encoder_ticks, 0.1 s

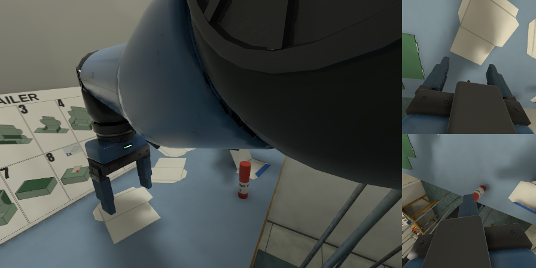R joints -11 -1 93 31 -103 -19, 354 -50 126, -30 46 -84, 46 -70 -55, 0. L joints -1 -6 96 0 -91 19, 399 211 84, -1 0 -100, 31 -95 0, 76. Torso joints 801. Base. Camera 70 285 321, 73 -58 -35, -63 -78 -2
1928,2032,3105,2404,872,1834,0,2039,1985,3142,2049,1013,2262,76,801,0,0,2048

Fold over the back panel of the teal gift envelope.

1928,2032,3104,2404,872,1834,1,2036,2019,3093,2050,1029,2439,76,801,0,0,2048
